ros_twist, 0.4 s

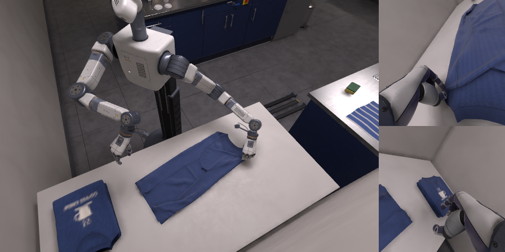R 526 161 257, 8 -1 -100, 99 -12 9, 29, tips 15 16 124, 15 77 126, 7 43 74, -10 41 66, -21 39 60. L 107 692 25, 14 3 -99, -97 -18 -15, 0, tips 15 -38 123, 16 -56 124, 7 -44 66, -10 -41 60, -22 -41 53. Base. Camera 790 669 1183, -52 -27 -81, -47 88 0

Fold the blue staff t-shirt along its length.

right_twist: {linear: {x: 0.000, y: 0.000, z: 0.000}, angular: {x: 0.00, y: 0.00, z: 0.00}}
right_gripper: {position: 0.029}
right_thumb: {thumb_x: 0.000, thumb_y: 0.000, thumb_z: 0.000}
right_index: {index_x: 0.000, index_y: 0.000, index_z: 0.000}
right_middle: {middle_x: 0.000, middle_y: 0.000, middle_z: 0.000}
right_ring: {ring_x: 0.000, ring_y: 0.000, ring_z: 0.000}
right_little: {little_x: 0.000, little_y: 0.000, little_z: 0.000}
left_twist: {linear: {x: 0.000, y: 0.000, z: 0.001}, angular: {x: 0.00, y: 0.00, z: 0.00}}
left_gripper: {position: 0.011}
left_thumb: {thumb_x: -0.001, thumb_y: 0.014, thumb_z: 0.000}
left_index: {index_x: -0.003, index_y: -0.015, index_z: 0.000}
left_middle: {middle_x: -0.001, middle_y: -0.001, middle_z: 0.011}
left_ring: {ring_x: 0.000, ring_y: 0.000, ring_z: 0.004}
left_little: {little_x: -0.001, little_y: 0.001, little_z: 0.006}
cmd_vel: {linear: {x: 0.000, y: 0.000}, angular: {z: 0.000}}
